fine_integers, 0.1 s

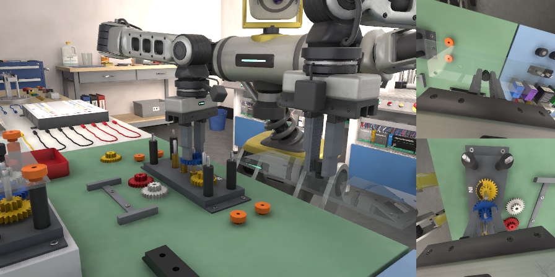R 351 25 75, 0 0 -100, 100 8 0, 26. L 407 331 136, 0 0 -100, 19 98 0, 17. Base. Camera 817 516 285, -70 -67 -26, -69 72 0
35098,2517,7456,-21333,-23058,-36,2582,40744,33112,13573,2925,31265,-69,1687,0,0,0

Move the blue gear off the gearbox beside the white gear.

35125,2558,11508,-21347,-23052,-23,0,40759,33107,13647,2910,31260,-70,8,-2,12,-1
